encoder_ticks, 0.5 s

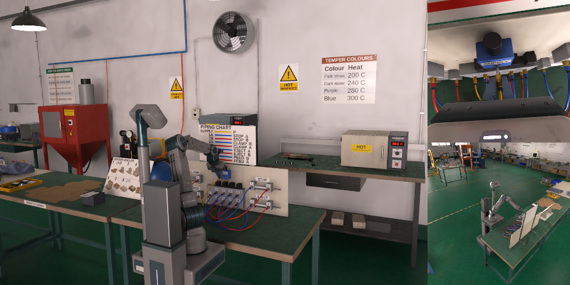R joints -60 28 -57 95 25 40 0, 639 154 1052, 51 -2 -86, -4 -100 0, 14. Torso joints 455. Base. Camera -1289 -938 1625, 85 50 -16, 50 -86 -3
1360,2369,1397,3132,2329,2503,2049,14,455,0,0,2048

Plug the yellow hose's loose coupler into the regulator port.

1374,2378,1404,3119,2335,2505,2046,0,455,0,0,2048
